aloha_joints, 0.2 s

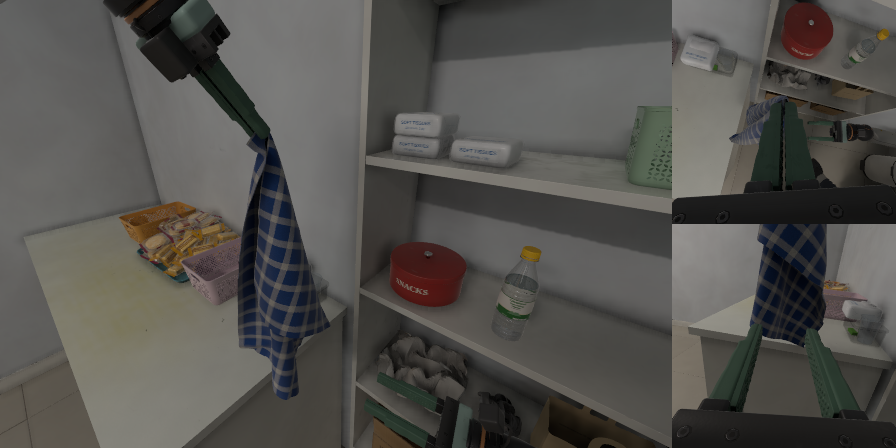R joints 7 57 -39 115 -2 16 -132, 433 -106 890, 57 82 3, 82 -57 1, 44. L joints 132 18 -85 51 -62 90 20, 528 63 1301, 40 -48 -78, -47 -84 27, 2. Torso joints 281. Head -5 24. Camera 132 -8 1336, 91 -8 -41, -9 -100 0
[2.296, 0.321, -1.476, 0.886, -1.084, 1.566, 0.343, 0.02, 0.130, 0.992, -0.687, 2.014, -0.035, 0.280, -2.310, 0.55, 0.281, -0.087, 0.419]

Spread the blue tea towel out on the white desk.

[2.296, 0.321, -1.476, 0.887, -1.084, 1.567, 0.342, 0.06, 0.132, 0.990, -0.689, 2.014, -0.037, 0.278, -2.309, 0.55, 0.281, -0.089, 0.421]
